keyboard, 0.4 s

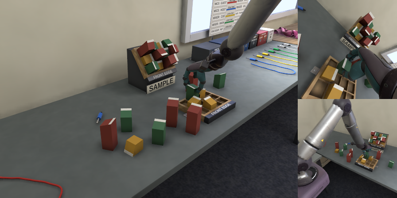R 178 415 892, -3 99 16, -68 -14 72, 33, tips 15 22 124, 23 70 126, 6 71 125, -10 42 56, -21 41 51. Base. Camera 502, 0 46 89, 100 0 0

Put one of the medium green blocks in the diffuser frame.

> f4 w9 k8 l1 x15
